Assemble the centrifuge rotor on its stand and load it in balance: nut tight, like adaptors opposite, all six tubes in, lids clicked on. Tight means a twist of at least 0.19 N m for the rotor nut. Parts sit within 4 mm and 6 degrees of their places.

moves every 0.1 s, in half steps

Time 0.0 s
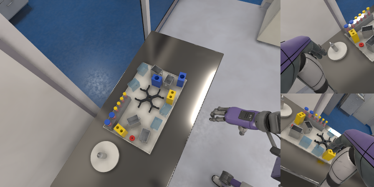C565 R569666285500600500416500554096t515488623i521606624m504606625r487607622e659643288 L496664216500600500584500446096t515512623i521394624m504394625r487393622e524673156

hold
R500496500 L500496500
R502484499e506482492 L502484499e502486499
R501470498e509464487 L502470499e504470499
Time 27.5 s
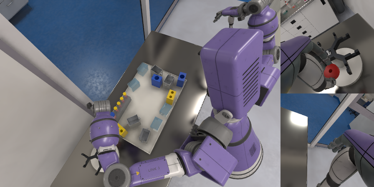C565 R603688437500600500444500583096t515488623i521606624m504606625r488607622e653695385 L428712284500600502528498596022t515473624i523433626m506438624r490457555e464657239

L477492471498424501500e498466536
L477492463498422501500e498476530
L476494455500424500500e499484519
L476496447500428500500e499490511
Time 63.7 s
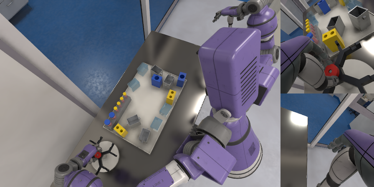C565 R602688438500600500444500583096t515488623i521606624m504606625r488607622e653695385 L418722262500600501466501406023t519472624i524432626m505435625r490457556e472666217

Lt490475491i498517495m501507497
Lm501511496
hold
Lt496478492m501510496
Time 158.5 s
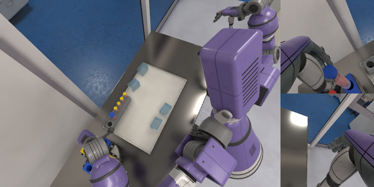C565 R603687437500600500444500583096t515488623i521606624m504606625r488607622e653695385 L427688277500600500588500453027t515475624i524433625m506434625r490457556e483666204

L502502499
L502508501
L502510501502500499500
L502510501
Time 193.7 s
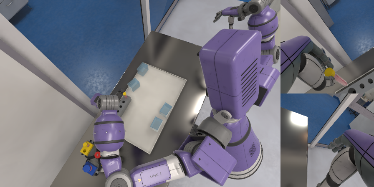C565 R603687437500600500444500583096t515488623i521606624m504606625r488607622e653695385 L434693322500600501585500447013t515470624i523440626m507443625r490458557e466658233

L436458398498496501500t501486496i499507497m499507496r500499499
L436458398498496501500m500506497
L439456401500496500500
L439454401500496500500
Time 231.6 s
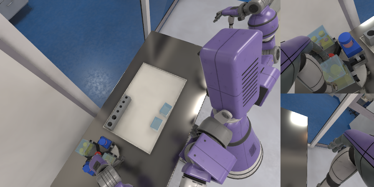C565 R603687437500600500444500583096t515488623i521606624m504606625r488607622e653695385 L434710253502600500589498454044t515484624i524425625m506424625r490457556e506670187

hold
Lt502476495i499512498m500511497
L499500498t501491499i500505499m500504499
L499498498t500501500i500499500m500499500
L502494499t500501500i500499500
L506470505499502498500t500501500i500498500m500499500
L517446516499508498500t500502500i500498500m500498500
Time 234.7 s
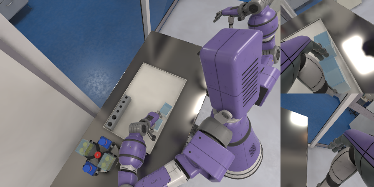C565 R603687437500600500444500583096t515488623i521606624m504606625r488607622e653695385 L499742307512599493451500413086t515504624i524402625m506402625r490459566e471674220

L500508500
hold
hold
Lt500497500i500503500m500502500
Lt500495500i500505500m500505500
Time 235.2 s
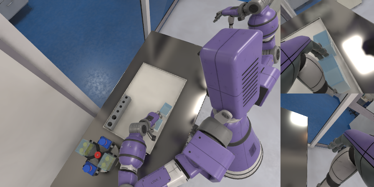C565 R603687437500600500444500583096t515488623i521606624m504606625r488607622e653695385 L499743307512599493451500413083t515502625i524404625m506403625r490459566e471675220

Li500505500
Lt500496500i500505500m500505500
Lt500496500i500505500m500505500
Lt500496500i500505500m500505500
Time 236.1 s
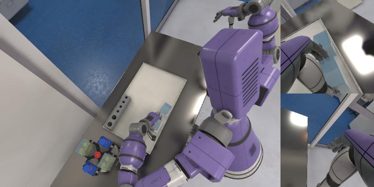C565 R603687437500600500444500583096t515488623i521606624m504606625r488607622e653695385 L499743307512599493451500413066t515495624i523414625m506414625r490459565e471675220

Lt501468496i499514499m500512497
Li499515499m500513497r500500497
L500496500t502470496i499517499m500516497r500500497
L496470499500498500500
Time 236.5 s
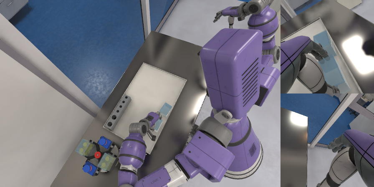C565 R603687437500600500444500583096t515488623i521606624m504606625r488607622e653695385 L499742307512599493451500413064t515493625i524414625m507414625r490459561e471675220

L486442494500494500500r500500497
L458424483500480500500
L431420472500464500500r500499497
L412420464499450498500
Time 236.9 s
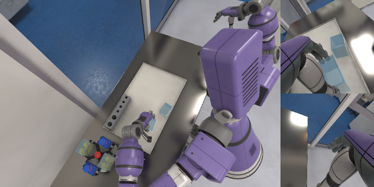C565 R603687437500600500444500583096t515488623i521606624m504606625r488607622e653695385 L488726303513599496469500405064t515493625i524414625m507414625r490459558e477671211

L405424460499442498500
L400426457500434500500r500499498
L402428458498430501500
L400424457498426501500
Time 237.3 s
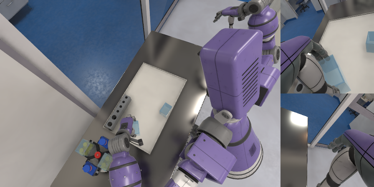C565 R603687437500600500444500583096t515488623i521606624m504606625r488607622e653695385 L469712295514599502512500401064t515493625i524415626m507414625r490458556e487669200

L402424458500424500500
L405428455500426500500e509502489
L400432451499426502500e499502498
L396456452499430502500e492498507
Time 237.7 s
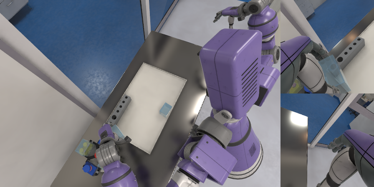C565 R603687437500600500444500583096t515488623i521606624m504606625r488607622e653695385 L445695284511599510568500426064t515493625i524415626m507414625r490457556e490669197

L393478455498432501500e486496510
L412498464498450501500
L436506475499468502500
L467506489499484502500
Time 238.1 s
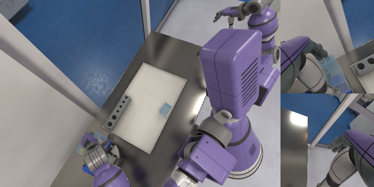C565 R603687437500600500444500583096t515488623i521606624m504606625r488607622e653695385 L428694277507599513588500452064t515493625i524415626m507414625r490457556e488668199

L489504497
hold
hold
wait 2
L499506502501500498500
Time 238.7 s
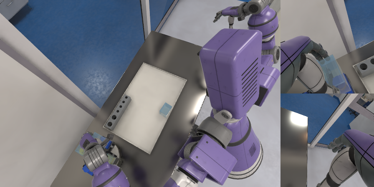C565 R603687437500600500444500583096t515488623i521606624m504606625r488607622e653695385 L428694277506599512588500453064t515493625i524415626m507414625r490457556e487668200

L497514503503500497500
L499524502
L500532500
L500538500
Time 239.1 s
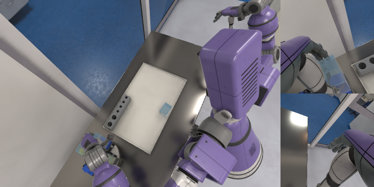C565 R603687437500600500444500583096t515488623i521606624m504606625r488607622e653695385 L428699277508599514588500453064t515493625i524415626m507414625r490457556e488668199

L499538498499500498500
L499524498
hold
hold
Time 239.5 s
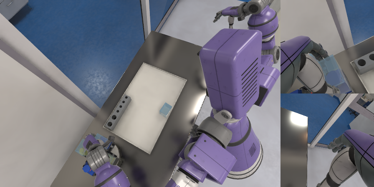C565 R603687437500600500444500583096t515488623i521606624m504606625r488607622e653695385 L428704277509599514588499453064t515493625i524415626m507414625r490457556e488669199

hold
L501500502
L499504502
L499508502
L500508500
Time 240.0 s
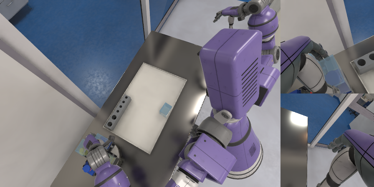C565 R603687437500600500444500583096t515488623i521606624m504606625r488607622e653695385 L427705277509599513588499453064t515493625i524415626m507414625r490457556e488669199

L500510500
L498510501
L499510502t503470496m499515498r500499500
L500510500
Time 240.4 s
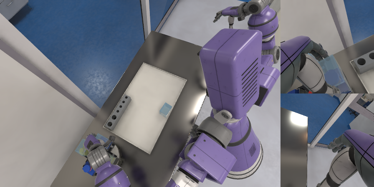C565 R603687437500600500444500583096t515488623i521606624m504606625r488607622e653695385 L427707278509599514588499453064t516493625i524415626m506414625r490457556e488669199

L500510500
L500510500
L500510500
L500510500
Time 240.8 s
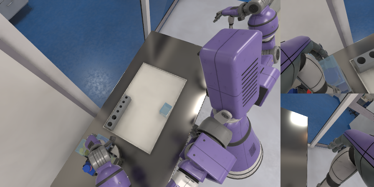C565 R603687437500600500444500583096t515488623i521606624m504606625r488607622e653695385 L427709277509599514588499453064t516494625i523415626m506415625r490457556e488669199

L500510500
L500514500499500498500
L500516500
L498500501500500500500
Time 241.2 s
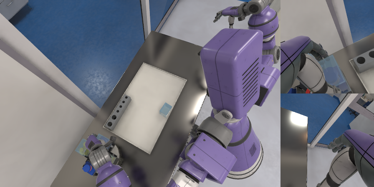C565 R603688437500600500444500583096t515488623i521606624m504606625r488607622e653695385 L427710278508599514588499453064t517494625i523415626m506415625r490457556e488669198

Lt500469496i499515499m499514498
hold
hold
hold
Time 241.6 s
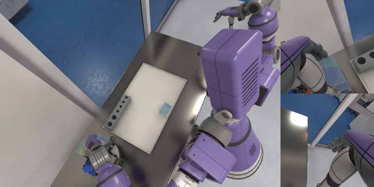C565 R603687437500600500444500583096t515488623i521606624m504606625r488607622e653695385 L427710278508599514588500453064t516494625i523415626m505415625r490457556e489669198

hold
hold
hold
L500502500t499473497i500513499m500511498
L500500500t500489500i500505500m500505500
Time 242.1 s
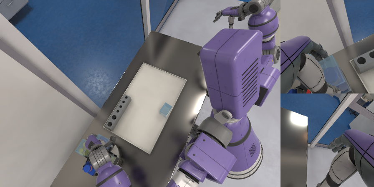C565 R603687437500600500444500583096t515488623i521606624m504606625r488607622e653695385 L427710278508599514588500453064t516494625i523415626m505415625r490457556e489669198

L500500500499502498500t500501500i500499500m500499500
L501494502t500501500i500499500
L503470503t500501500i500498500m500498500
L508448506499502498500t500502500i500498500m500498500
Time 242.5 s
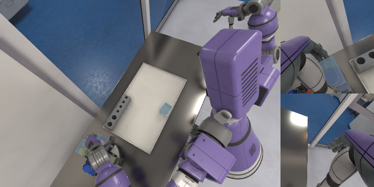C565 R603687437500600500444500583096t515488623i521606624m504606625r488607622e653695385 L427707278509599514588499452068t516496625i523412625m506413625r490457556e488669199

L520446519498510501500t500504500i500496500m500495500
L536464535498518501500t499508500i500491500m500490500r500502504
L559492558496532501500t499506500r500501505
L579516577497544503500m501495500r500501505
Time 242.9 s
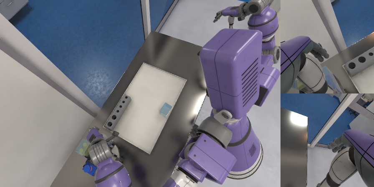C565 R603687437500600500444500583096t515488623i521606624m504606625r488607622e653695385 L433699283510599512583498444082t516503625i523405626m506405626r490458558e486668201

L592532583497556503500r500501505
L598538584497562503500r500501505
L599540581497566505500r500501504
L599538575499566504500
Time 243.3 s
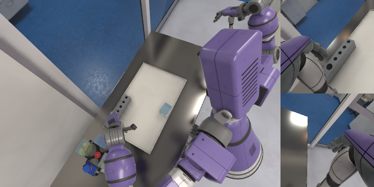C565 R603687437500600500444500583096t515488623i521606624m504606625r488607622e653695385 L455707302510599504548498412086t515504625i523403626m506402626r490459565e480668207

L600540568499570504500e463502544
L600540562500570506500e463502551
L607540558502570506500e462506555
L611542550501566504500
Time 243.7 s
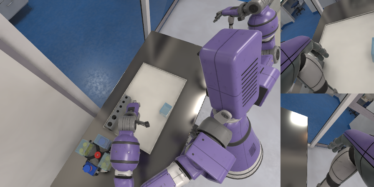C565 R603688437500600500444500583096t515488623i521606624m504606625r488607622e653695385 L477716316505600499498499400086t515504625i523403626m507402626r490459566e472669218

L614542547502564506500
L614538546504560505500
L616542541503556503500
L608542533502546501500e476522587
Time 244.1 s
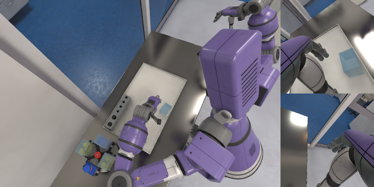C565 R603687437500600501444500583096t515488623i521606624m504606625r488607622e653695385 L502725325501600499455499411086t515504625i523403626m507402626r490459566e464673235

L586542522502532501500e484522572
L556540515502518501500e491522548
L529528506502508499500
hold
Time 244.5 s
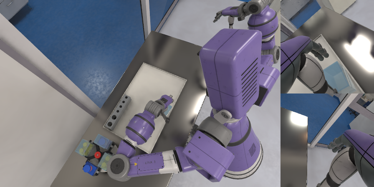C565 R603688437500600500444500583096t515488623i521606624m504606625r488607622e653695385 L515732329500600500441500420086t515504625i523403626m507402626r490459566e462678247

hold
hold
L497524503
L495546506500498500500
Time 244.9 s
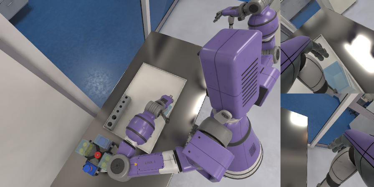C565 R603687437500600500444500583096t515488623i521606624m504606625r488607622e653695385 L515734329500600500440500420086t515504625i523403626m507402626r490459566e462679247

L495550504
L498542501500498500500
L500526500
hold
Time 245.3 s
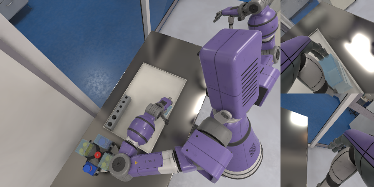C565 R603687437500600500444500583096t515488623i521606624m504606625r488607622e653695385 L515743329500600500441500419086t515504625i523403626m507402626r490459566e463684247

L500500500
hold
Lt500498500i500502500m500502500
Lt500496500i500504500m500505500
Li500504500
Lt500496500i501504500m500505500
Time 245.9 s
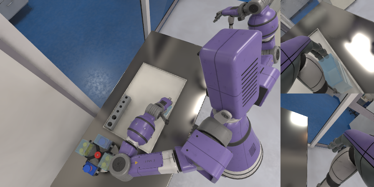C565 R603687437500600500444500583096t515488623i521606624m504606625r488607622e653695385 L515743329500600500441500419079t515501625i523407626m506407625r490459566e463684247

Lt500496500i501504500m500505500
Li500504500m500505500
Lt500496500i500504500m500505500
Li500504500m500505500
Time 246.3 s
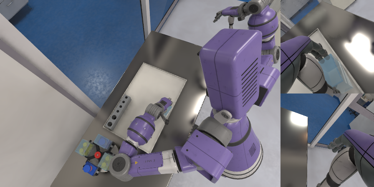C565 R603687437500600500444500583096t515488623i521606624m504606625r488607622e653695385 L515743329500600500442500419069t515496625i524412626m506412626r490459566e463684247

Lt500496500i500504500m500505500
Lt499501500i500505500m500499500
Lt500490500m500504499r500500499
Lt501478499i499508500m500509498r500500497
